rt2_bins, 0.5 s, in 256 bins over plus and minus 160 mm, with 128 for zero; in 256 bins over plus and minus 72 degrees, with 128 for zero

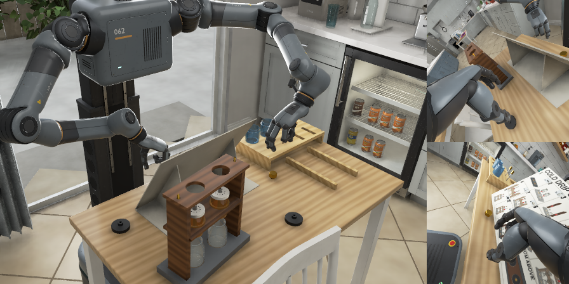R 197 1 94, 1 0 -100, 44 90 0, 33, tips 17 12 124, 27 80 125, 6 44 75, -13 40 67. L 536 251 254, 1 0 -100, 5 100 0, 69, tips 16 -4 124, 27 -89 125, 6 -90 125, -13 -40 66. Base. Camera 1259 -703 937, -64 58 -51, 66 75 3

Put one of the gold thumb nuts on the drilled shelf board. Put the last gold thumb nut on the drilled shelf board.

0 125 184 123 128 128 153 165 128 128 128 128 128 128 128 128 128 128 128 128 99 189 80 128 128 118 72 128 128 128 128 128 128 128 128 128 128 128 128 128 128 128
